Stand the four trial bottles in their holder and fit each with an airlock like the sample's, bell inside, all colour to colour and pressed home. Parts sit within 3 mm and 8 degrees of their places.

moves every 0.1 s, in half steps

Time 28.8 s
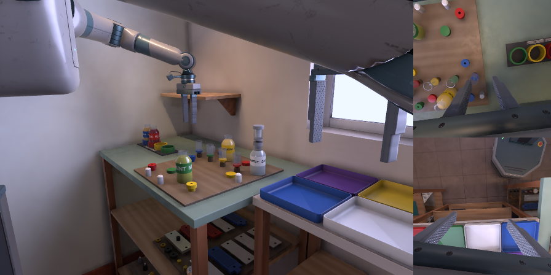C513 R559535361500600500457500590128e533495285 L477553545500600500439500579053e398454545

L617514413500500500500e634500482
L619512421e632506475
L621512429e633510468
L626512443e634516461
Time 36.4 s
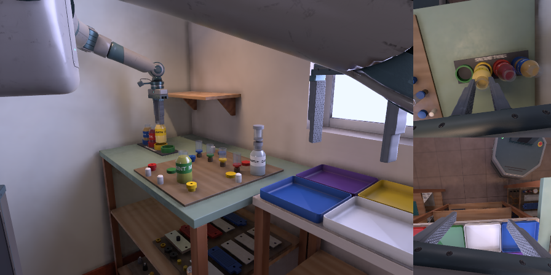C513 R559535361500600500457500590128e533495285 L436560583500600500439500579033e369458543

L500494496
hold
hold
L494500501
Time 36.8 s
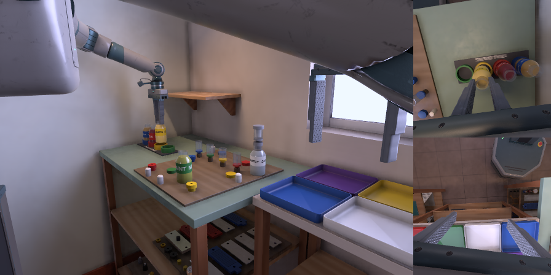C513 R559535361500600500457500590128e533495285 L436560583500600500439500579033e369458543

L491504505
L491508505
L494506501
L496504497
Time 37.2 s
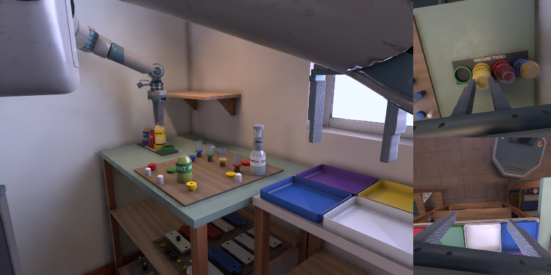C513 R559535361500600500457500590128e533495285 L435562584500600500439500579033e369459543

hold
hold
hold
L499500498
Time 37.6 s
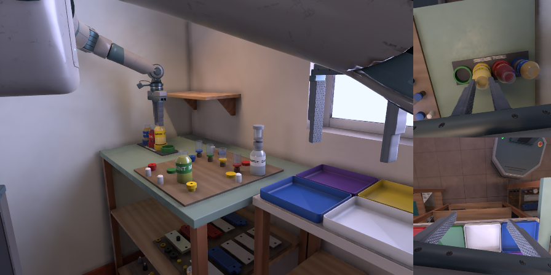C513 R559535361500600500457500590128e533495285 L435562584500600500439500579033e369459543

L500504500
L500504500
hold
hold
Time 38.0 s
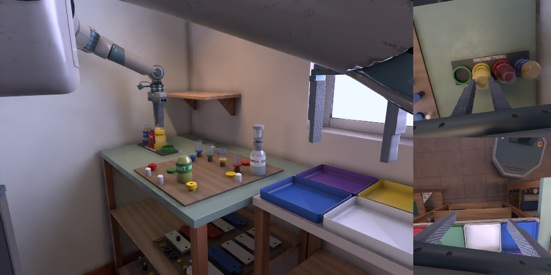C513 R559535361500600500457500590128e533495285 L435563585500600500439500579033e370459543

hold
L497508495
L497520495
L497528495
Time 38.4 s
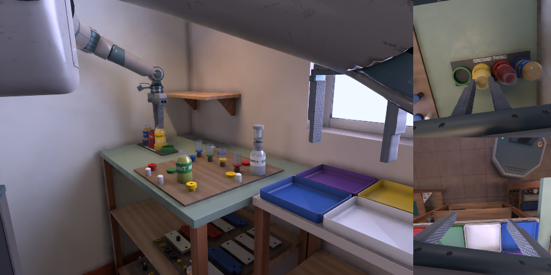C513 R559535361500600500457500590128e533495285 L435566584500600500439500579033e370459543

L499526498
L499516498
L501508497500500500517
hold
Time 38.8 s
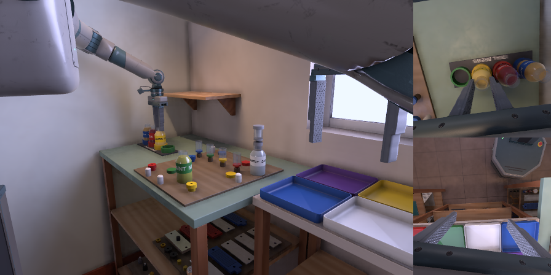C513 R559535361500600500457500590128e533495285 L435569584500600500439500579050e372460544

hold
hold
hold
hold
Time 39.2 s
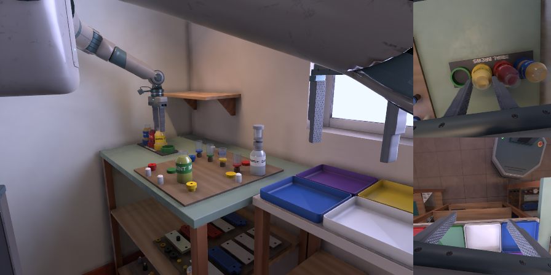C513 R559535361500600500457500590128e533495285 L435569584500600500439500579050e372460544

L502464495
L505434488
L513414470
L522418445
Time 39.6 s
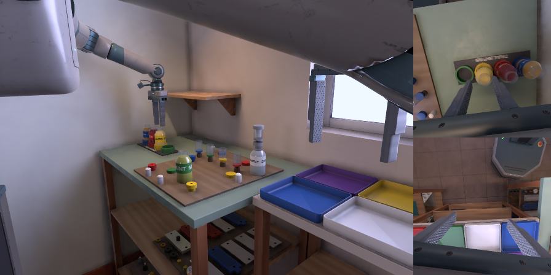C513 R559535361500600500457500590128e533495285 L436562583500600500439501579050e369459543

L531438415
L541462391
L544482371e504492503
L546492363500500500504e514492504
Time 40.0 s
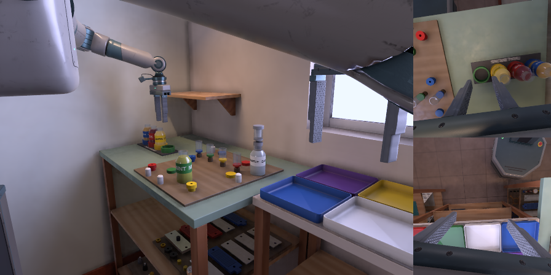C513 R559535361500600500457500590128e533495285 L443554565500600500439500579052e366458542

L546496359e524492507
L546500359500500500497e534496509
L544504360e547496511
L544506360e557496512
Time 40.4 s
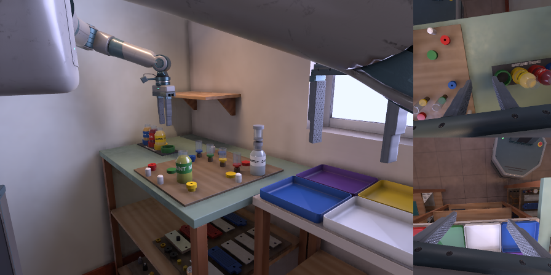C513 R559535361500600500457500590128e533495285 L451555543500600501439499579051e370457543

L545506357e571496509
L547506356e584494511
L548504358e599494510
L549502361e607494508
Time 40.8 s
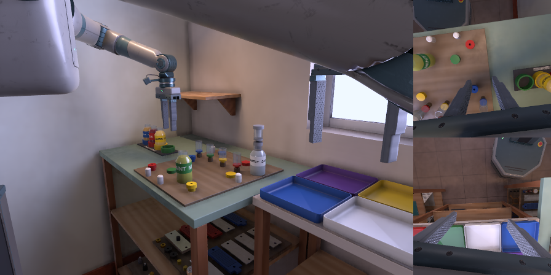C513 R559535361500600500457500590128e533495285 L459556520500600501439499579051e382456545

L548502362497502499505e617500502
L546502359e623502496
L544502355497500499497e632508492
L541502354e641510482
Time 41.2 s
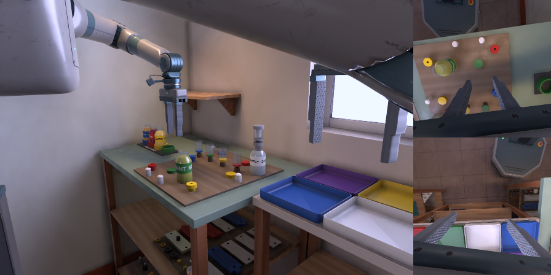C513 R559535361500600500457500590128e533495285 L466556498500600501439499579053e402456545

L541502354e648510474
L539506358
L534508374
L528510398
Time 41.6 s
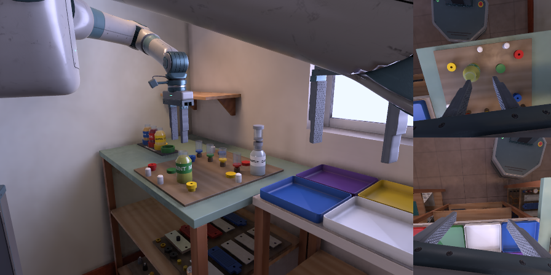C513 R559535361500600500457500590128e533495285 L473558476500600501439499579053e425458540

L518506433
hold
L501500486
hold
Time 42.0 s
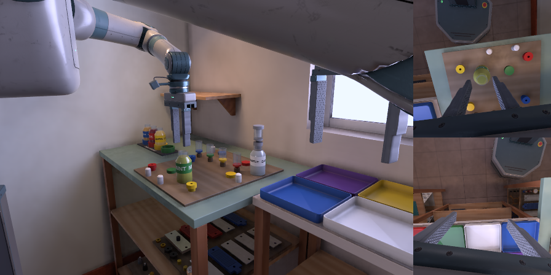C513 R559535361500600500457500590128e533495285 L475558470500600500439500579053e434460537

hold
hold
hold
L498500501
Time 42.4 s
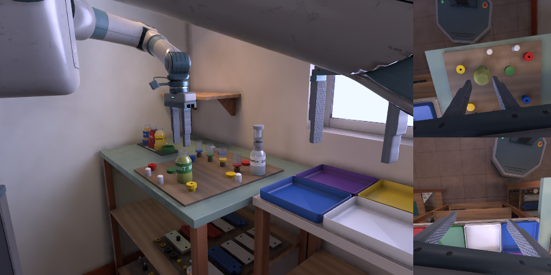C513 R559535361500600500457500590128e533495285 L475558470500600500439500579053e434460537

L497500504
hold
hold
hold
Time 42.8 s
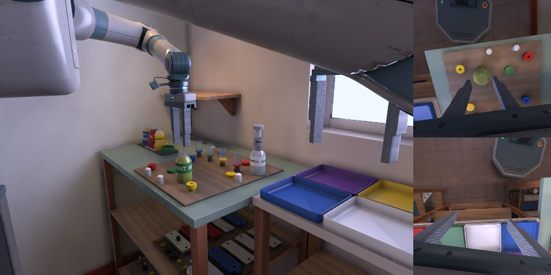C513 R559535361500600500457500590128e533495285 L475559470500600500439500579053e433460537

hold
L501520502
L504540503
L504554503
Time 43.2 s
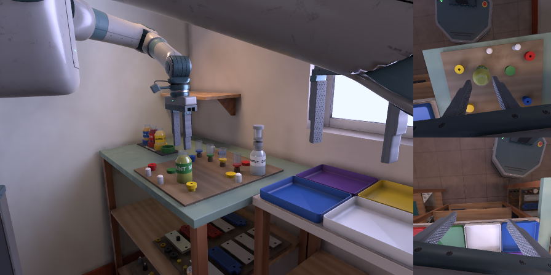C513 R559535361500600500457500590128e533495285 L475562470500600500439500579053e433462537

L502552504
L501536502
hold
hold
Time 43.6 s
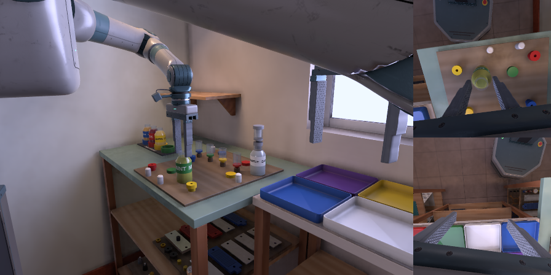C513 R559535361500600500457500590128e533495285 L476568471500600500439500579053e434467536

hold
hold
L497500499500500500460
L497500499500500500460
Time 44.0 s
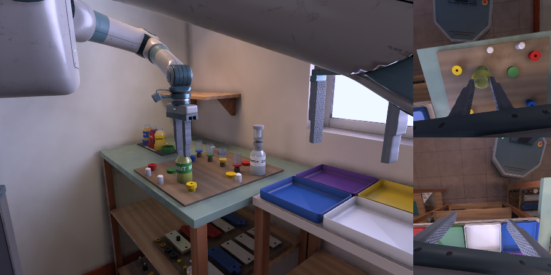C513 R559535361500600500457500590128e533495285 L476568471500600500439500579033e434467536

L497498499500500500461
hold
hold
hold
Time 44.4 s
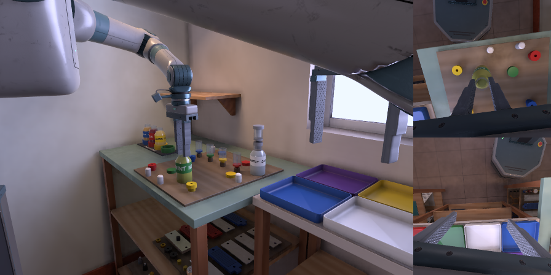C513 R559535361500600500457500590128e533495285 L476568471500600500439500579033e434467536

L495474516e488474507
L491452534
L484442566
L470448591
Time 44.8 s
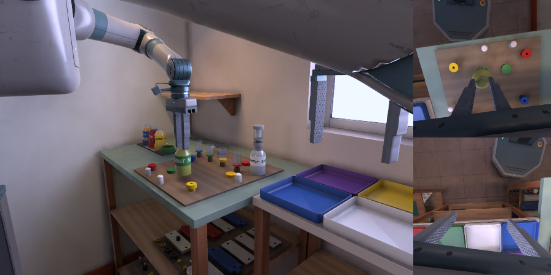C513 R559535361500600500457500590128e533495285 L475562477500600500439500579033e429462539

L462464614
L455476627e371474532
L454484632e370480525
L453484635e373484517
